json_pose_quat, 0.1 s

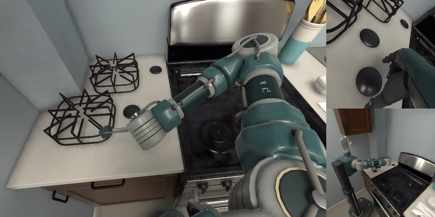R 394 -134 45, 0 0 -100, 91 -42 0, 71, tips 15 -12 123, 15 104 124, 6 43 74, -10 40 66, -21 40 59. Base. Head -31 52. Camera 117 -42 553, 53 -31 -79, -51 -86 0
{"arm": {"position": [0.394, -0.134, 0.045], "rotation": [0.001, 0.844, 0.536, 0.000], "gripper": 0.071, "thumb": [0.015, -0.012, 0.123], "index": [0.015, 0.104, 0.124], "middle": [0.006, 0.043, 0.074], "ring": [-0.010, 0.040, 0.066], "little": [-0.021, 0.040, 0.059]}, "base": [0.000, 0.000, 0.000], "head": [-0.537, 0.908]}

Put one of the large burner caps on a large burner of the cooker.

{"arm": {"position": [0.395, -0.133, 0.036], "gripper": 0.069, "thumb": [0.015, -0.010, 0.124], "index": [0.015, 0.102, 0.125], "ring": [-0.010, 0.040, 0.065], "little": [-0.022, 0.040, 0.059]}}
